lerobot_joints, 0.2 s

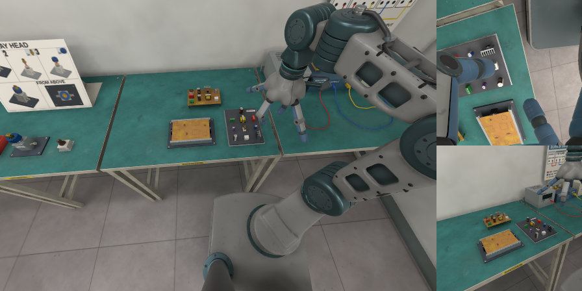R joints 53 -86 -11 106 -1 85 -96, 387 13 231, 0 0 -100, -62 78 0, 56, tips 0 -36 157, 124 0 138, 0 39 158, -124 0 138. Torso joints 505. Camera 7 168 661, 50 4 -86, 7 -100 0
{"j1.pos": 53.5, "j2.pos": -86.0, "j3.pos": -11.3, "j4.pos": 106.2, "j5.pos": -0.5, "j6.pos": 85.4, "j7.pos": -95.6, "grip.pos": 35, "thumb_x.pos": 0.0, "thumb_y.pos": -35.7, "thumb_z.pos": 157.5, "index_x.pos": 124.4, "index_y.pos": 0.0, "index_z.pos": 137.8, "middle_x.pos": 0.0, "middle_y.pos": 39.1, "middle_z.pos": 157.7, "ring_x.pos": -124.4, "ring_y.pos": 0.0, "ring_z.pos": 137.7, "t1.pos": 505.0}

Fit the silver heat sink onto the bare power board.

{"j1.pos": 53.8, "j2.pos": -85.7, "j3.pos": -9.5, "j4.pos": 108.7, "j5.pos": 0.0, "j6.pos": 81.2, "j7.pos": -105.7, "grip.pos": 30, "thumb_x.pos": 0.0, "thumb_y.pos": -32.8, "thumb_z.pos": 157.5, "index_x.pos": 124.2, "index_y.pos": 0.0, "index_z.pos": 137.7, "middle_x.pos": 0.0, "middle_y.pos": 33.1, "middle_z.pos": 157.7, "ring_x.pos": -124.2, "ring_y.pos": 0.0, "ring_z.pos": 137.7, "t1.pos": 505.0}
